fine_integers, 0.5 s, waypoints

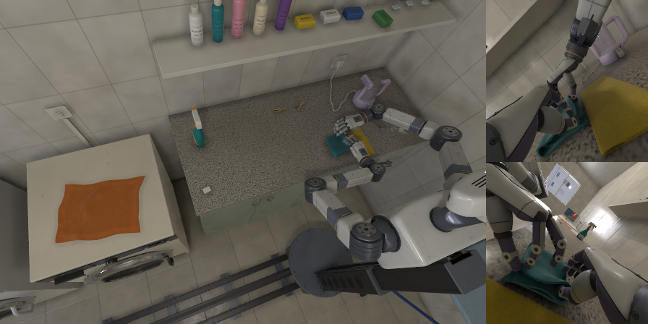R 597 -135 37, 1 43 -90, 2 90 43, 26, tips 15 26 124, 21 67 125, 4 68 125, -13 68 122, -28 70 109. L 509 -150 36, 56 -3 -83, -83 4 -56, 22, tips 25 -35 126, 20 -52 124, 4 -93 126, -12 -94 122, -28 -95 107. Base. Camera 123 729 1196, 37 -23 -90, -34 -94 10
59709,-13490,3655,259,30601,6988,2626,1492,2606,12429,2109,6703,12544,377,6761,12513,-1274,6795,12170,-2788,6972,10909,50940,-14976,3646,-18412,19319,-5971,2204,2487,-3518,12553,2048,-5170,12351,410,-9274,12553,-1243,-9386,12166,-2776,-9479,10713,0,0,0

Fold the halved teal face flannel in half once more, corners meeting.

59701,-13493,3629,254,30604,6992,2696,1464,2584,12459,2107,6723,12549,379,6785,12547,-1271,6802,12167,-2782,6991,10910,51277,-14669,5254,-18405,19721,-6503,707,2512,-3840,12452,2024,-4747,12178,415,-9295,12554,-1238,-9406,12164,-2772,-9529,10721,1,2,0
